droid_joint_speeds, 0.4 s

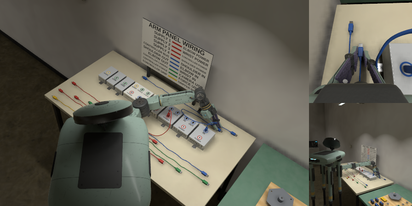R joints 24 84 73 67 -103 -72 44, 480 -655 27, -40 -51 -76, -75 66 -5, 15. Torso joints 595. Base. Camera -716 -119 1586, 66 -7 -74, -5 -100 6

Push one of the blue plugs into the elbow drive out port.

[0.04, 0.15, -0.08, -0.04, -0.02, -0.12, -0.27, 1.00, 0.000, 0.000, 0.000, 0.000]
